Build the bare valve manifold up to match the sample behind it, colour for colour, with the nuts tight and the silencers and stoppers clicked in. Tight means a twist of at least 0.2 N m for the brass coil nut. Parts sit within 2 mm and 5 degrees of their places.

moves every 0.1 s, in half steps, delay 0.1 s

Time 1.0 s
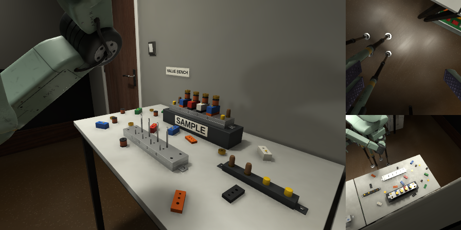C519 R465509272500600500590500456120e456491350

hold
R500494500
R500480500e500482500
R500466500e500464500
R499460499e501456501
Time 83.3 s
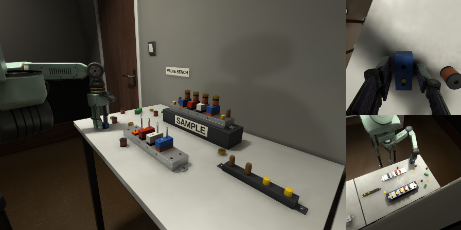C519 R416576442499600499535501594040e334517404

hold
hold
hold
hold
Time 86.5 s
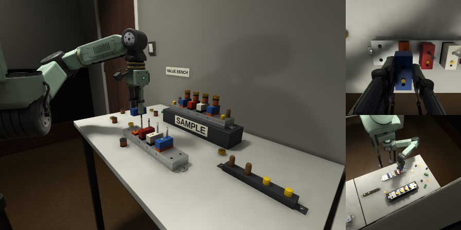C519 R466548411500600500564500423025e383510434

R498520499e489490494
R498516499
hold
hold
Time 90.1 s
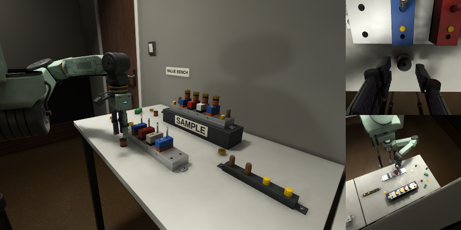C519 R453568398500600500565500424040e369518432

R500502500
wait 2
R501524498
R504546498
R504544498
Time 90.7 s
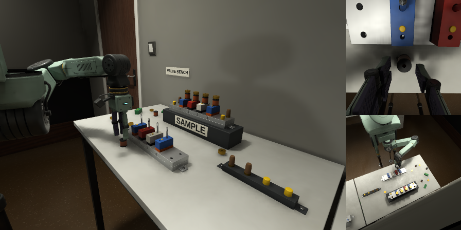C519 R453572398500600500565500424040e370520432

R500524500
R498510499
R500502500
hold
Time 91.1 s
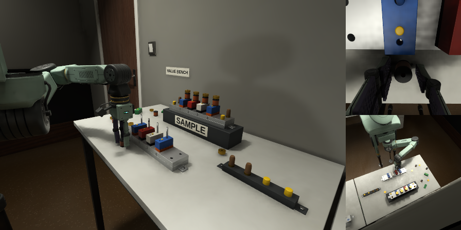C519 R453576398500600500565500424040e370521433

R500500500500500500473
hold
R500500500
hold
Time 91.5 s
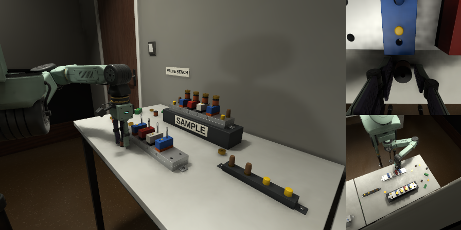C519 R453576398500600500565500424028e370521433

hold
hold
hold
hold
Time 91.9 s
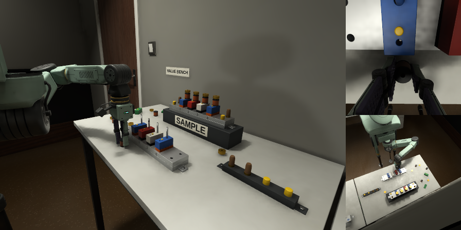C519 R453576398500600500565500424024e370521433

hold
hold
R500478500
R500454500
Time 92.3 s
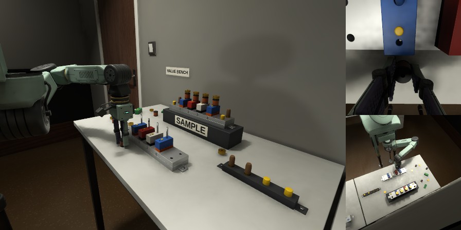C519 R453575398500600500565500424024e370521433

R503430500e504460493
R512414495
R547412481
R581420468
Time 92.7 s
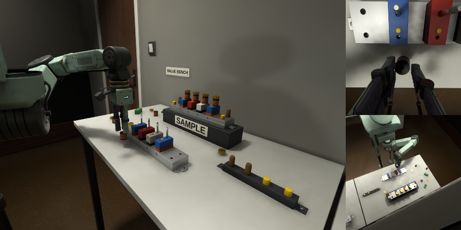C519 R457558397501600500565500424026e375511432

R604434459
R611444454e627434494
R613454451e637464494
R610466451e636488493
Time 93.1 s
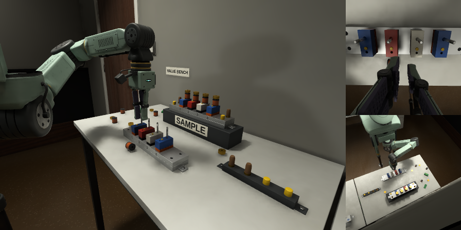C519 R479545388499600500565501424013e403498432

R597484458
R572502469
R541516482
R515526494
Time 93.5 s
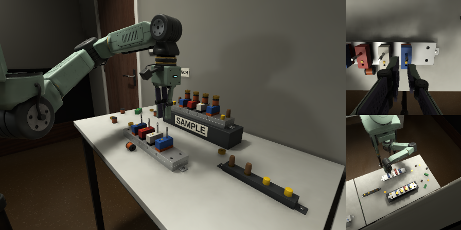C519 R495544381499600500565501424013e422497430

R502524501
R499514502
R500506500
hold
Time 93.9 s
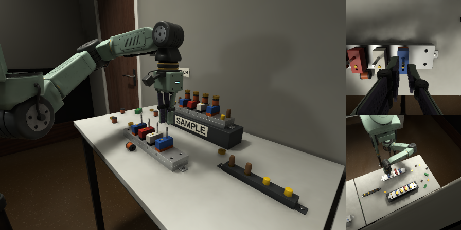C519 R496548381500600500565500424013e422499431

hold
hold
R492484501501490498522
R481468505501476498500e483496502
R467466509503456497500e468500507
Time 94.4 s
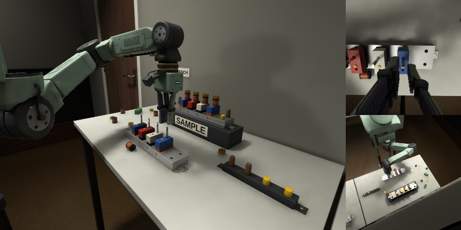C519 R495546381501600501569500427017e420498431

R454480514502434494500e449494505
R443494518505416494500e437496507
R432504519507406495500e431494502
R431516518508402496500e435500503
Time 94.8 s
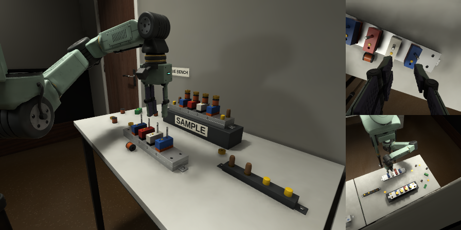C519 R484542384504600505595498470035e407497432

R432526516507402498500e439494496
R430542515508398499500e446502499
R429556514509404502500e450502498
R444574511506424502500e470526509
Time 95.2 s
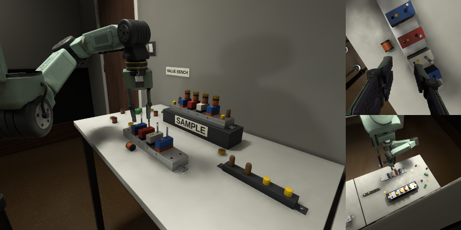C519 R469549387499599512591496541035e395497431

R464582509504448501500e487532513
R482574503502472501500
R492552501
R497530497
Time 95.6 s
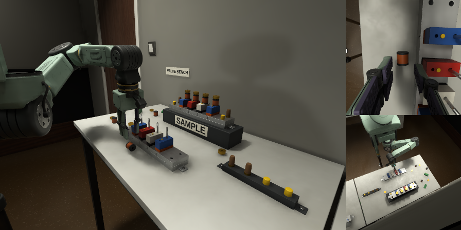C519 R462565388494599514573495568035e393503434

R500516497500500500500
R501508498
hold
hold
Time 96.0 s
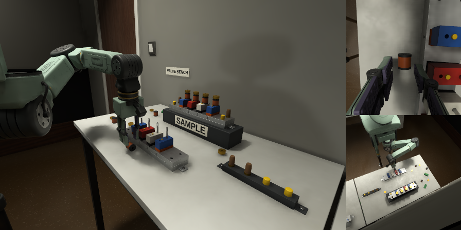C519 R462568388494599514573495568035e394503434

hold
R500520500
R502540501500502500500
R499540502
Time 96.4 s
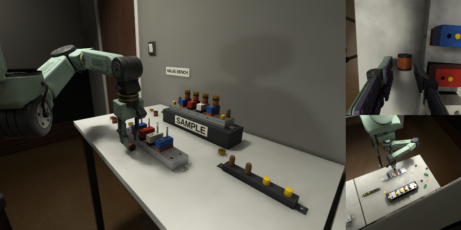C519 R462572388494599514573495568035e394505435

R499526502
R500514500
R500510500
R500504500
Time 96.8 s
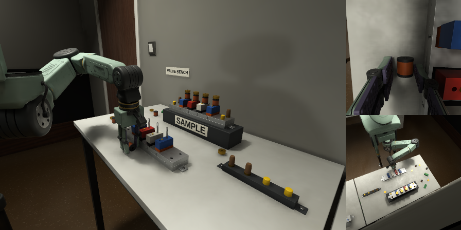C519 R462576388494599514574495567035e395506435

hold
R500500500500500500478
R500500500
hold
